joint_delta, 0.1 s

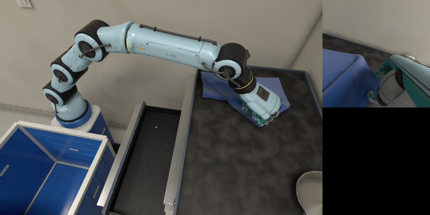R joints 100 40 1 52 6 48 10, 141 -908 987, 19 -7 -98, -32 -95 1, 29, tips 18 23 148, 18 88 149, 7 51 88, -12 48 79, -25 46 71. Camera -335 -696 1529, 62 17 -76, 22 -98 -4

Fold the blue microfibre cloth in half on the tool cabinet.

R499496508512501483499501t500500500i500500500m500500500l500500500
